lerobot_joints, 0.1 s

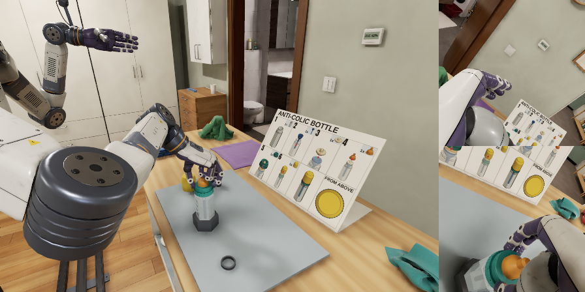R joints 54 38 -76 107 23 -86 85, 551 -150 160, 0 0 -100, 95 -30 0, 41, tips 15 18 124, 24 72 125, 7 75 125, -10 43 56, -22 42 51. L joints 11 39 33 144 65 -76 90, 447 274 544, 53 -82 -22, -84 -54 0, 96, tips 15 12 123, 21 -106 124, 4 -106 125, -13 -107 122, -28 -104 102. Torso joints 849. Base. Camera 341 -683 525, 41 82 -40, 89 -46 -3
{"right_j1.pos": 53.7, "right_j2.pos": 37.7, "right_j3.pos": -75.7, "right_j4.pos": 107.0, "right_j5.pos": 23.5, "right_j6.pos": -85.7, "right_j7.pos": 85.1, "right_grip.pos": 42, "right_thumb_x.pos": 15.1, "right_thumb_y.pos": 17.7, "right_thumb_z.pos": 124.2, "right_index_x.pos": 23.9, "right_index_y.pos": 72.2, "right_index_z.pos": 125.1, "right_middle_x.pos": 6.7, "right_middle_y.pos": 74.7, "right_middle_z.pos": 125.3, "right_ring_x.pos": -9.9, "right_ring_y.pos": 43.0, "right_ring_z.pos": 56.1, "right_little_x.pos": -21.9, "right_little_y.pos": 42.0, "right_little_z.pos": 51.0, "left_j1.pos": 11.2, "left_j2.pos": 39.5, "left_j3.pos": 33.0, "left_j4.pos": 143.6, "left_j5.pos": 64.5, "left_j6.pos": -76.4, "left_j7.pos": 90.4, "left_grip.pos": 100, "left_thumb_x.pos": 15.0, "left_thumb_y.pos": 12.0, "left_thumb_z.pos": 123.1, "left_index_x.pos": 21.1, "left_index_y.pos": -105.7, "left_index_z.pos": 124.2, "left_middle_x.pos": 4.0, "left_middle_y.pos": -106.2, "left_middle_z.pos": 125.3, "left_ring_x.pos": -12.6, "left_ring_y.pos": -106.9, "left_ring_z.pos": 121.5, "left_little_x.pos": -28.2, "left_little_y.pos": -104.4, "left_little_z.pos": 102.2, "t1.pos": 848.8, "forward.pos": 0.0, "left.pos": 0.0, "turn_left.pos": 0.0}

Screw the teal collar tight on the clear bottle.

{"right_j1.pos": 53.9, "right_j2.pos": 37.5, "right_j3.pos": -75.5, "right_j4.pos": 107.2, "right_j5.pos": 23.7, "right_j6.pos": -86.3, "right_j7.pos": 85.2, "right_grip.pos": 44, "right_thumb_x.pos": 15.3, "right_thumb_y.pos": 16.8, "right_thumb_z.pos": 124.2, "right_index_x.pos": 24.1, "right_index_y.pos": 72.9, "right_index_z.pos": 124.9, "right_middle_x.pos": 6.9, "right_middle_y.pos": 75.5, "right_middle_z.pos": 125.3, "right_ring_x.pos": -10.1, "right_ring_y.pos": 42.5, "right_ring_z.pos": 56.0, "right_little_x.pos": -21.4, "right_little_y.pos": 41.6, "right_little_z.pos": 51.3, "left_j1.pos": 11.2, "left_j2.pos": 39.5, "left_j3.pos": 33.0, "left_j4.pos": 143.7, "left_j5.pos": 64.5, "left_j6.pos": -76.5, "left_j7.pos": 90.4, "left_grip.pos": 100, "left_thumb_x.pos": 15.0, "left_thumb_y.pos": 12.0, "left_thumb_z.pos": 123.1, "left_index_x.pos": 21.1, "left_index_y.pos": -105.6, "left_index_z.pos": 124.2, "left_middle_x.pos": 4.0, "left_middle_y.pos": -106.2, "left_middle_z.pos": 125.3, "left_ring_x.pos": -12.6, "left_ring_y.pos": -106.9, "left_ring_z.pos": 121.5, "left_little_x.pos": -28.2, "left_little_y.pos": -104.4, "left_little_z.pos": 102.2, "t1.pos": 848.8, "forward.pos": 0.0, "left.pos": -0.2, "turn_left.pos": 0.0}
